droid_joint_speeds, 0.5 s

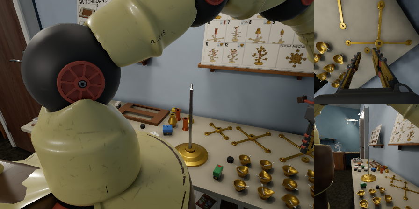R joints 46 64 19 50 0 48 97, 565 -548 69, 0 1 -100, 60 -80 -1, 38. Torso joints 340. Base. Camera -201 -203 593, 85 28 -45, 29 -96 -5

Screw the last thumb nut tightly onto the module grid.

[0.00, 0.02, 0.00, -0.02, 0.00, 0.00, 0.00, 0.71, 0.000, 0.000, 0.000, 0.000]
